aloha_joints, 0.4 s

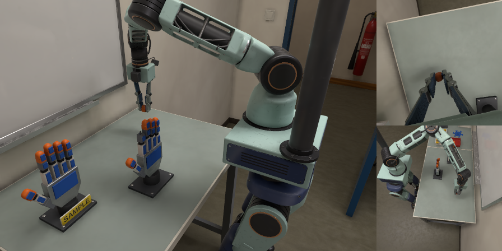R joints -30 63 -62 94 60 60 34, 563 -102 137, 1 -6 -100, -99 -12 -1, 21. Torso joints 435. Base. Camera -124 759 644, 42 -77 -48, -87 -49 1
[-0.526, 1.100, -1.081, 1.633, 1.044, 1.055, 0.598, 0.15, 0.435, 0.000, 0.000, 0.000]

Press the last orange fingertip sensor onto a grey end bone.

[-0.849, 0.943, -1.208, 1.871, 0.962, 1.066, 0.736, 0.00, 0.435, 0.000, 0.000, 0.000]
